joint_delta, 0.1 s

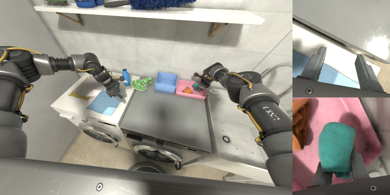R joints 83 17 -128 29 -42 14 59, 780 -397 350, 41 -11 -91, 78 -47 41, 27. L joints 96 39 -112 96 -54 12 64, 555 222 421, 3 -34 -94, -100 -9 0, 50. Torso joints 806. Base. Head 5 50. Camera 127 7 947, 64 6 -77, 9 -100 0

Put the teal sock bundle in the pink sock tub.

R451448444372533581512499 L500500500500500500500500 B500500500
